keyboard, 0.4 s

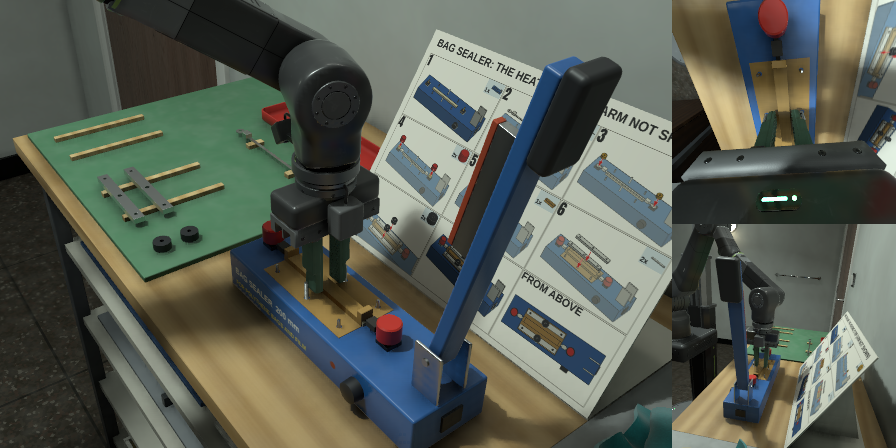R -7 495 640, 0 100 1, 80 -1 60, 21. Base. Camera 571, 0 55 83, 100 -1 0

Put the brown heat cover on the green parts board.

> f5
